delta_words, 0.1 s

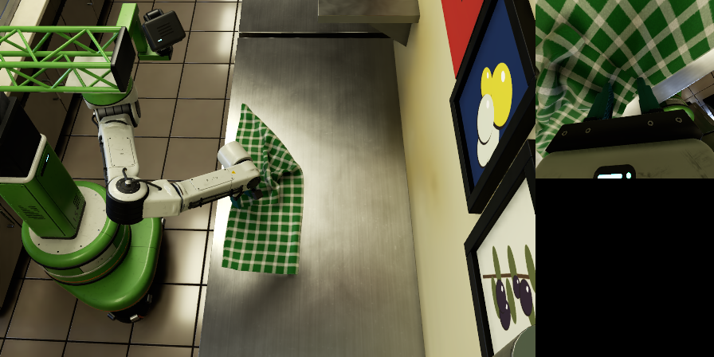R -145 1419 845, 1 100 2, -60 2 -80, 43. Camera 2339, -4 84 54, 100 5 0

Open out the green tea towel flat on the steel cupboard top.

R right 1 down 6 away 1 cw 1 close 7
